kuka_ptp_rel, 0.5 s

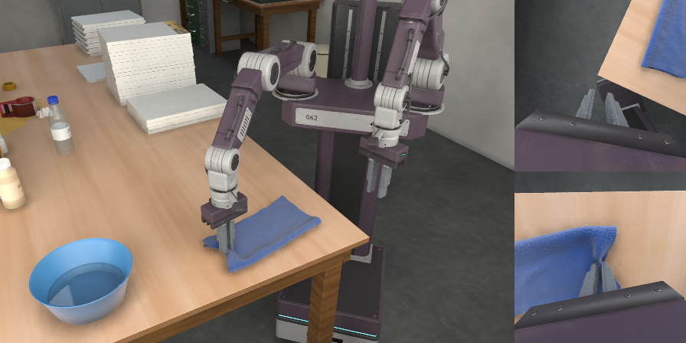R joints 8 74 59 0 47 -65, 548 -260 772, 0 0 -100, 84 -54 0, 9. L joints -17 29 124 0 26 -16, 358 98 891, 0 0 -100, -55 -84 0, 24. Torso joints 664. Camera 1391 63 1546, -82 -23 -52, -27 96 0

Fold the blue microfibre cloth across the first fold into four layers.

R: PTP_REL {A1 -2.24, A2 -16.87, A3 21.99, A4 -0.02, A5 -5.13, A6 2.27}
R: GRIP(7.5)
L: PTP_REL {A1 -0.03, A2 -0.01, A3 0.03, A4 -0.02, A5 -0.02, A6 0.05}
